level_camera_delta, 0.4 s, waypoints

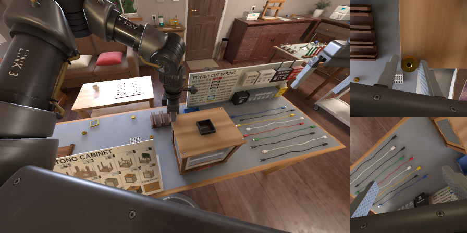R 449 223 309, 0 100 0, -98 0 21, 110. L -8 418 355, 0 100 0, 2 0 -100, 35. Base. Head 12 50. Camera 1455, 0 77 64, 100 0 0

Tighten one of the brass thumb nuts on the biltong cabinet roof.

R500500500 L500500500500394500500 B500500500
